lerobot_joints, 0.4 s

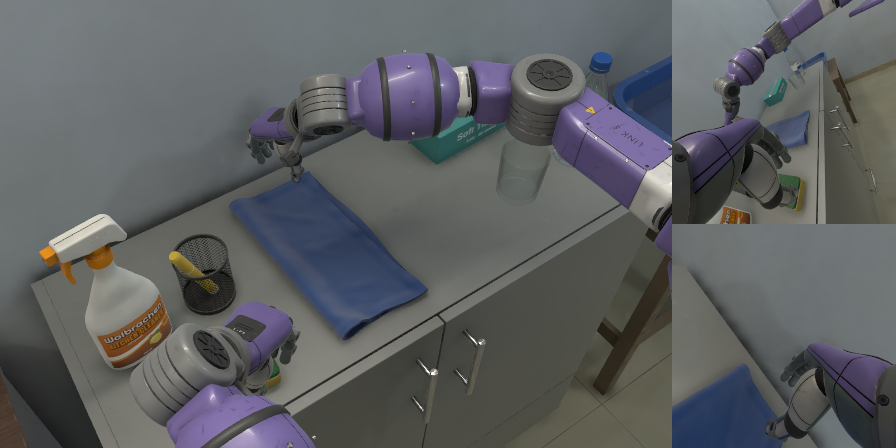R joints 118 49 -98 65 61 -64 49, 666 -416 87, -1 -13 -99, 89 -44 5, 56, tips 15 11 125, 21 82 125, 4 83 125, -12 83 121. L joints 116 19 -79 60 120 -78 -62, 564 -15 160, 5 -8 -100, 21 98 -7, 31, tips 15 -24 124, 24 -70 125, 6 -70 125, -10 -40 66. Torso joints 456. Camera 392 351 889, 15 -63 -76, -98 -21 -2
{"right_j1.pos": 117.7, "right_j2.pos": 48.8, "right_j3.pos": -97.5, "right_j4.pos": 65.1, "right_j5.pos": 60.5, "right_j6.pos": -64.0, "right_j7.pos": 48.9, "right_grip.pos": 58, "right_thumb_x.pos": 15.3, "right_thumb_y.pos": 11.5, "right_thumb_z.pos": 124.5, "right_index_x.pos": 21.1, "right_index_y.pos": 82.3, "right_index_z.pos": 125.3, "right_middle_x.pos": 4.0, "right_middle_y.pos": 82.6, "right_middle_z.pos": 125.3, "right_ring_x.pos": -12.3, "right_ring_y.pos": 82.6, "right_ring_z.pos": 121.2, "left_j1.pos": 115.9, "left_j2.pos": 18.6, "left_j3.pos": -79.1, "left_j4.pos": 60.3, "left_j5.pos": 120.3, "left_j6.pos": -78.1, "left_j7.pos": -61.6, "left_grip.pos": 33, "left_thumb_x.pos": 14.9, "left_thumb_y.pos": -23.5, "left_thumb_z.pos": 124.2, "left_index_x.pos": 23.7, "left_index_y.pos": -69.7, "left_index_z.pos": 125.1, "left_middle_x.pos": 6.2, "left_middle_y.pos": -70.1, "left_middle_z.pos": 124.8, "left_ring_x.pos": -9.9, "left_ring_y.pos": -40.3, "left_ring_z.pos": 66.3, "t1.pos": 455.8}

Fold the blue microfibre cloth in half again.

{"right_j1.pos": 114.6, "right_j2.pos": 40.9, "right_j3.pos": -96.4, "right_j4.pos": 54.6, "right_j5.pos": 59.4, "right_j6.pos": -69.7, "right_j7.pos": 62.8, "right_grip.pos": 59, "right_thumb_x.pos": 15.4, "right_thumb_y.pos": 12.1, "right_thumb_z.pos": 124.5, "right_index_x.pos": 21.0, "right_index_y.pos": 82.8, "right_index_z.pos": 125.2, "right_middle_x.pos": 4.1, "right_middle_y.pos": 82.7, "right_middle_z.pos": 125.3, "right_ring_x.pos": -12.3, "right_ring_y.pos": 81.9, "right_ring_z.pos": 121.2, "left_j1.pos": 115.9, "left_j2.pos": 18.6, "left_j3.pos": -79.1, "left_j4.pos": 60.3, "left_j5.pos": 120.3, "left_j6.pos": -78.1, "left_j7.pos": -61.6, "left_grip.pos": 33, "left_thumb_x.pos": 14.9, "left_thumb_y.pos": -23.1, "left_thumb_z.pos": 124.5, "left_index_x.pos": 23.7, "left_index_y.pos": -69.7, "left_index_z.pos": 125.1, "left_middle_x.pos": 6.2, "left_middle_y.pos": -70.0, "left_middle_z.pos": 124.7, "left_ring_x.pos": -9.9, "left_ring_y.pos": -40.3, "left_ring_z.pos": 65.5, "t1.pos": 455.8}
